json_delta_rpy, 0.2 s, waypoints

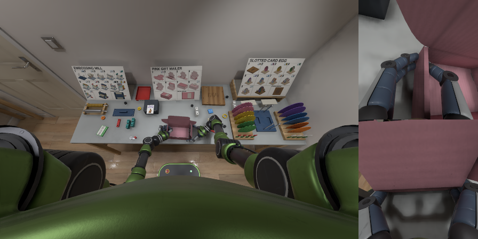R 417 -74 21, 6 87 -48, 100 -5 3, 105, tips 0 -62 145, 12 61 146, -12 60 147. L 465 95 28, 79 -19 -59, -9 -98 20, 2, tips 0 10 144, 12 -7 146, -12 -11 146. Base. Head 0 64. Camera 94 0 951, 43 0 -90, 0 -100 0

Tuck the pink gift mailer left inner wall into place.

{"right": {"position": {"x": -0.1, "y": 0.1, "z": -0.1}, "rotation": {"roll": 0.0, "pitch": 0.0, "yaw": -0.9}, "grip": 0.72, "thumb": {"thumb_x": 0.0, "thumb_y": 2.0, "thumb_z": 1.0}, "index": {"index_x": 0.0, "index_y": -2.0, "index_z": 1.0}, "middle": {"middle_x": 0.0, "middle_y": -3.0, "middle_z": 1.0}}, "left": {"position": {"x": 0.3, "y": -0.6, "z": -0.2}, "rotation": {"roll": -0.2, "pitch": -0.1, "yaw": 0.2}, "grip": 0.00, "thumb": {"thumb_x": 0.0, "thumb_y": -17.3, "thumb_z": -8.7}, "index": {"index_x": 0.0, "index_y": 14.6, "index_z": -6.5}, "middle": {"middle_x": 0.0, "middle_y": 15.6, "middle_z": -6.7}}, "base": {"forward": 0.0, "left": 0.2, "turn_left": 0.0}, "head": {"pan": 0.1, "tilt": 0.0}}
